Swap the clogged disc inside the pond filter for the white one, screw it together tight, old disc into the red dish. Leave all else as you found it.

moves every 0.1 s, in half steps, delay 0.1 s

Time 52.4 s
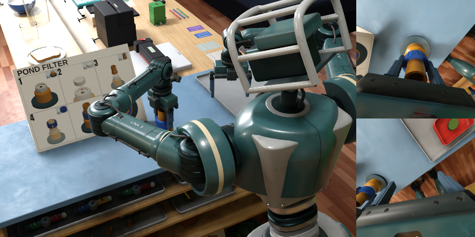C537 R534715565500600500600500499110e609660563 L477736552501600499564499423057e440679487

L500500500500504500500
L500500500500528500500
L500502500500556500500
L500502500500586500500
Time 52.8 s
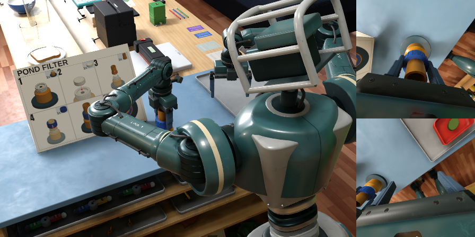C537 R534715565500600500600500499110e609660563 L477736552501600499548499412057e440679487

L500502500500604500500e501496503
L500502500500614500500
L500502500498616499500
L500502500499616497500e500500500
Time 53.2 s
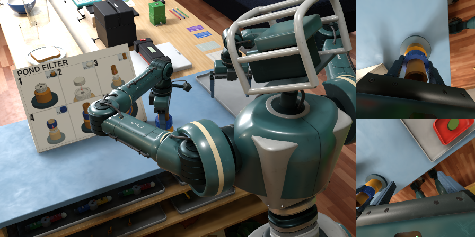C537 R534715565500600500600500499110e609660563 L477736552500600499472499404057e440679487

L500502500499616497500
L500502500498616499500
L500502500500616500500e500498500
L500502500500616500500
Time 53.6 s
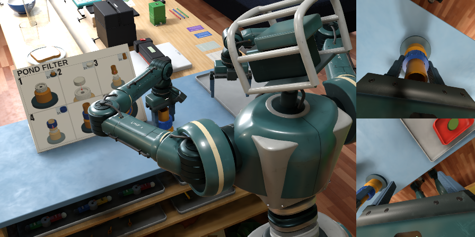C537 R534715565500600500600500499110e609660563 L477736552501600499410500457057e440679487

L500502500498616499500
L500502500498616499500
L500502500501616498500e501496503
L500502500501616498500
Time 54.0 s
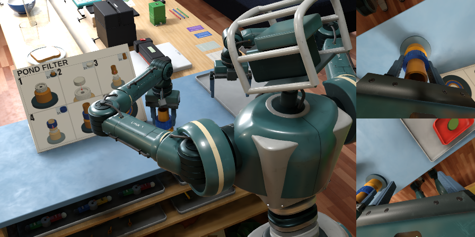C537 R534715565500600500600500499110e609660563 L477736552500600499407501538057e440679487

L500502500499616497500
L500502500499616497500
L500502500499616497500e501498503
L500502500499616497500
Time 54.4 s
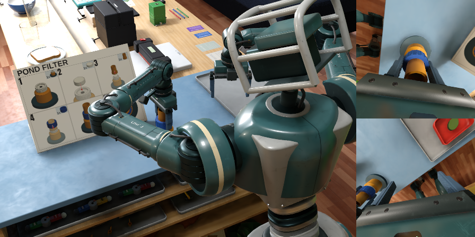C537 R534715565500600500600500499110e609660563 L477736552500600499466501594057e440678487

L500502500498616499500
L500502500498616499500
L500502500498616499500e500496500
L500502500498616499500
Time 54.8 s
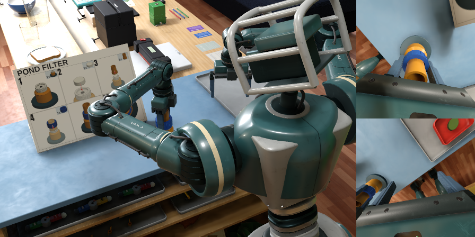C537 R534715565500600500600500499110e609661563 L477736552500600500547500588057e440678487

L500502500498616499500
L500502500498616499500
L500502500498616499500e504496506
L500502500498616499500
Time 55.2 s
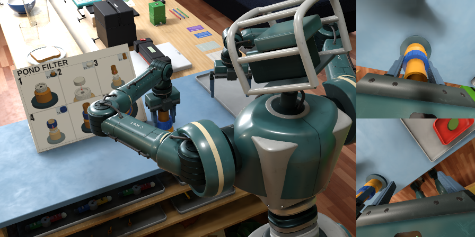C537 R534715565500600500600500499110e609660563 L477736552501600499597499525057e440678487

L500502500500608500500
L500502500500570500500
hold
hold
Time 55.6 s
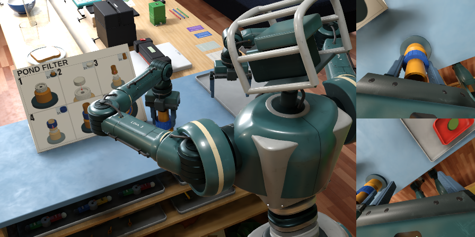C537 R534715565500600500600500499110e609660563 L477736552501600499596499474057e440678487

hold
L500502500500500500514
L500502500500500500509
hold
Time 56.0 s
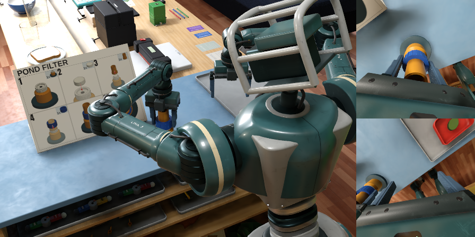C537 R534715565500600500600500499110e609660563 L477737552501600499596499474067e440679487

hold
L499498502500476500500
L499498502499430502500
L500500500499398502500e500496500
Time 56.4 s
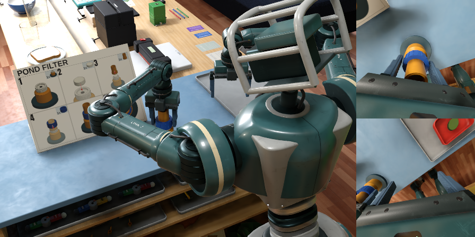C537 R534715565500600500600500499110e609660563 L476736552501600499600499495066e440679487

L501500498500386500500
L500498500500384500500
L500500500500384500500e500500500
L500500500499384502500
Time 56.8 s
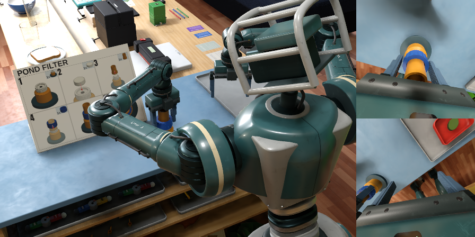C537 R534715565500600500600500499110e609660563 L477736552501600499571500570066e440679487

L500500500499384502500
L500500500500384500500e501498503
L500500500500384500500
L500498500500384500500
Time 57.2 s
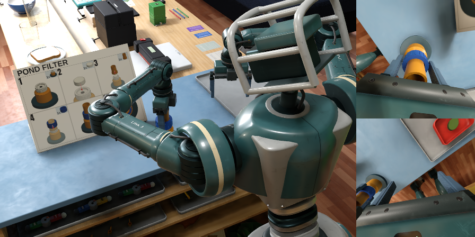C537 R534715565500600500600500499110e609661563 L477736552501600499496501600066e440678487

L500500500499384502500e500496500
L500500500499384502500
L500500500499384502500
L500500500500384500500
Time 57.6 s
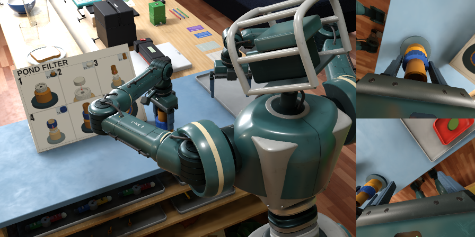C537 R534715565500600500600500499110e609661563 L477736552500600498423501564066e440678487

L500500500500384500500
L500500500500384500500e501496503
L500500500499384502500
L500498500499408502500
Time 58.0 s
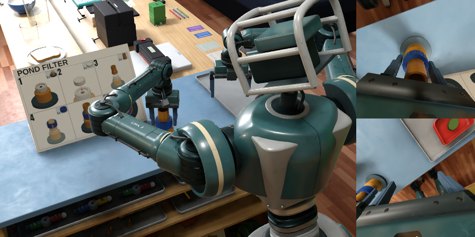C537 R534715565500600500600500499110e609661563 L477736552501600498401500486066e440678487

L500500500500454500500
hold
L500500500500498500500
L500500500500500500478
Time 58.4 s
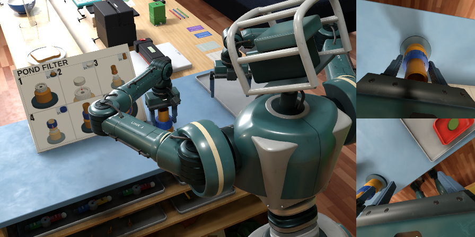C537 R534715565500600500600500499110e609661563 L477736552501600498406500465066e440679487

hold
hold
hold
hold
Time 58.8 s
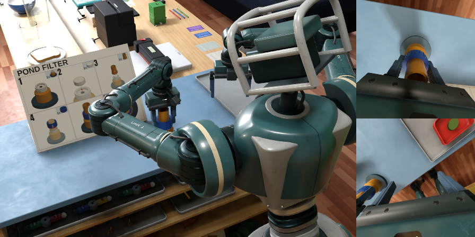C537 R534715565500600500600500499110e609661563 L477736552501600498406500466057e440679487

hold
L500500500500526500500
L500500500500570500500
L500500500501602498500e500498500
L500500500501614498500
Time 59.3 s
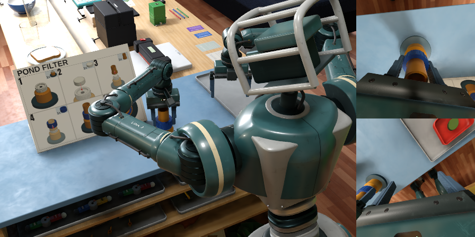C537 R534715565500600500600500499110e609660563 L477736552500600498400501507057e440679487

L500500500501616498500
L500500500501616498500e497498497
L500502500499616497500
L500502500499616497500
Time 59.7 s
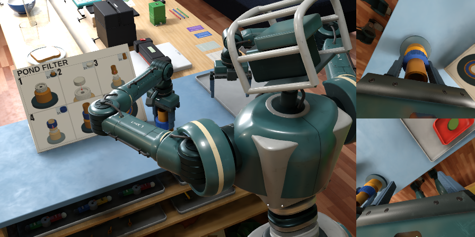C537 R534715565500600500600500499110e609661563 L477736552500600499438501579057e440678487

L500502500499616497500
L500502500499616497500e501496503
L500502500499616497500
L498502499498616499500
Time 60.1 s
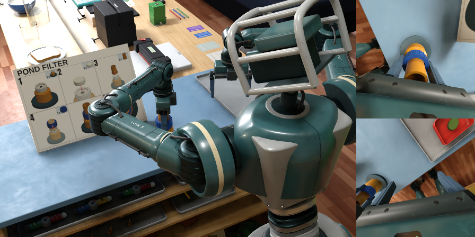C537 R534715565500600500600500499110e609661563 L477736552500600500517500599057e440678487

L500502500498616499500
L500502500498616499500e500498500
L500502500498616499500
L499502502498616499500
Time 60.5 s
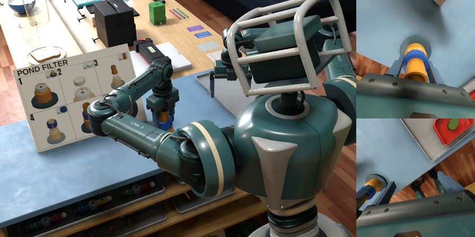C537 R534715565500600500600500499110e609661563 L477736552501600500584500554057e440678487

L499502502498616499500
L499502502498616499500e503496503
L499502502498592499500
L499502502500548500500
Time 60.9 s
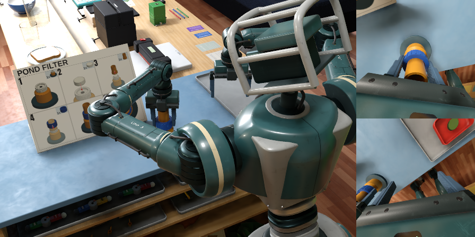C537 R534715565500600500600500499110e609660563 L477736552501600499598499479057e440678487

hold
hold
hold
L499502502500498500514
L499502502500498500509
